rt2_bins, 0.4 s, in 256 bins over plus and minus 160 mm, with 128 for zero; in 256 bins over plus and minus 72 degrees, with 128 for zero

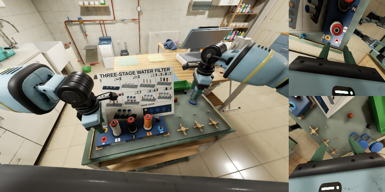R 550 -245 1040, 0 1 -100, 99 -13 0, 74. L 343 198 1015, 0 0 -100, -93 -37 0, 42. Base. Head 3 45. Camera 150 4 1395, 71 4 -71, 5 -100 0

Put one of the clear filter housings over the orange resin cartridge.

0 171 88 123 128 128 157 84 128 128 128 128 128 128 158 128 128 128 128 128
